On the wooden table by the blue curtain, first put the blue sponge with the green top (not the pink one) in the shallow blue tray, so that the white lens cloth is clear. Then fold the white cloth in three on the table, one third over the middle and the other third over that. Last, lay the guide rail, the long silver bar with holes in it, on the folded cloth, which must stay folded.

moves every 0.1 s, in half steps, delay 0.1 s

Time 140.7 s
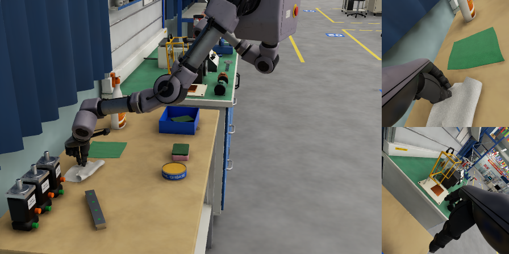C523 R515630750505600507493493599096t515488623i526605624m505606625r484606622l460602603e590615713 L403688603499600501552502415000t515462625i521446626m505450626r489460566l473462560e487607575

Lt500499499i499507499m500500499
Lt501493498i500504498m500504498
Lt501487497i500504498m500506498r500499498l500500498
Lt501486496i500505498m500507497r500500497
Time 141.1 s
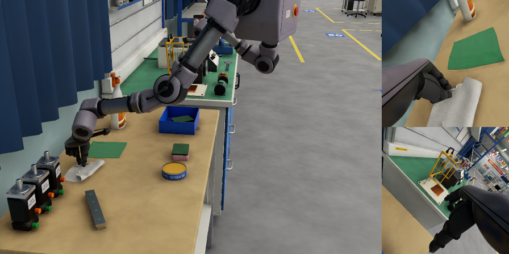C523 R515630750505600507493493599096t515488623i526605624m505606625r484606622l460602603e590616713 L403688603499600501552502415000t515463625i521449626m505450626r489460566l473462560e487607575

Lt501486496r500500497l500500497
Lr500500497
Lr500500497l500500498
Lr500500497l500500498
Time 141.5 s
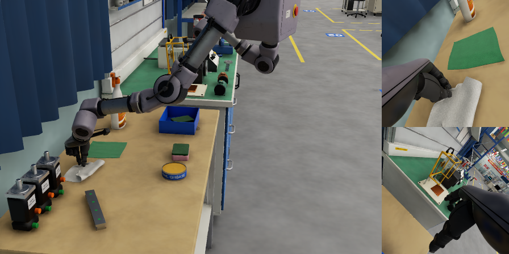C523 R515630750505600507493493599096t515488623i526605624m505606625r484606622l460602603e590616713 L403688603499600501552502415000t515462626i521448626m505451626r489460562l473462557e487607575

Lr500499497l500500498
Lr500499497l500500498
Ll500499498
Lr500499498l500499498
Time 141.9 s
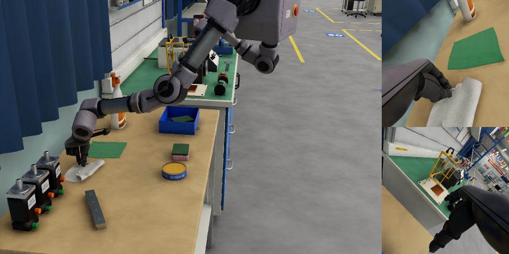C523 R515630750505600507493493599096t515488623i526605624m505606625r484606622l460602603e590616713 L403688603499600501552502415000t515462626i521448626m505451626r488459558l473462554e487607575

Ll500499498
Lr500499499l500499498
Lr500499499
Ll500499499
hold
L504502498500492498500
L508494499498480498500
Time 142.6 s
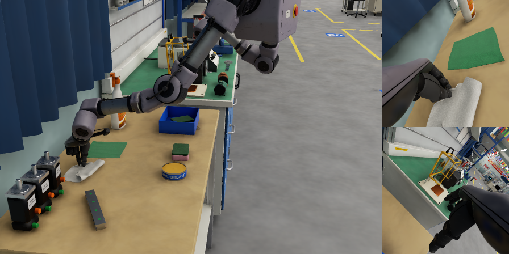C523 R515630750505600507493493599096t515488623i526605624m505606625r484606622l460602603e590616713 L403688603499600501552502415000t515462626i521448626m505451626r488457556l472460551e487607575

L510488501498468498500
L510482503500464500500
L508480503500462502500
L510482501500462502500
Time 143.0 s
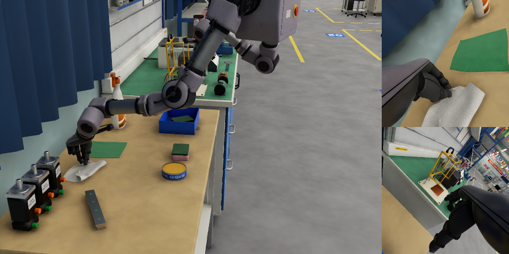C523 R515630750505600507493493599096t515488623i526605624m505606625r484606622l460602603e590616713 L405685603500600500568500427000t515462626i521448626m505451626r488457556l472460551e495611573

L512486503502464504500
L510490501503464506500
L510494499503464510500
L508496501505464513500
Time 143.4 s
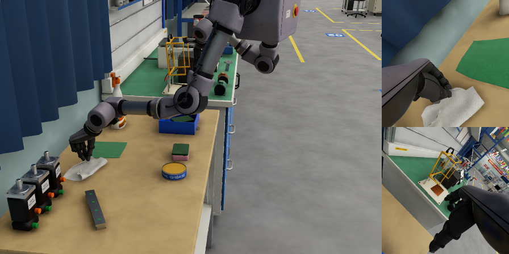C523 R515630750505600507493493599096t515488623i526605624m505606625r484606622l460602603e590615713 L406682603497600501585503447000t514462626i521448626m505451626r488457556l472460551e504615572

L510496501505464513500
L510496501505464511500
L510496499503464510500
L512498499503464512500
